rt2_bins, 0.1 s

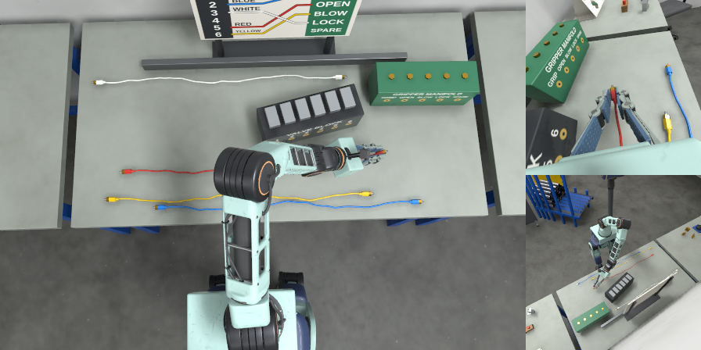R 473 -371 80, 21 -76 -61, -96 -27 1, 13. Base. Camera 153 -28 1352, 20 -1 -98, -3 -100 0

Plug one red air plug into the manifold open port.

0 132 123 131 128 127 142 255 128 128 128
